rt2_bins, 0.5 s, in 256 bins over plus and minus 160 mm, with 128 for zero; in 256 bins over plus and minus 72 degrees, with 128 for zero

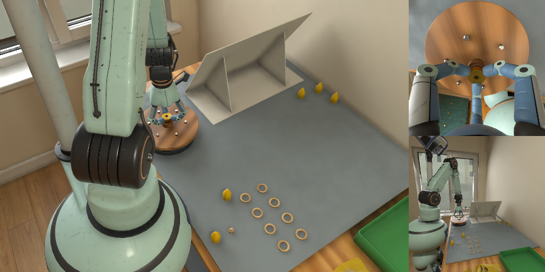R 216 276 87, 0 0 -100, -25 -97 0, 24, tips 0 -21 132, 17 10 132, -18 10 132. Base. Camera -58 -399 844, 34 56 -76, 85 -53 -1

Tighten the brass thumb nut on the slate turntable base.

0 128 128 128 128 128 131 180 128 113 133 147 139 137 110 138 137 128 128 128
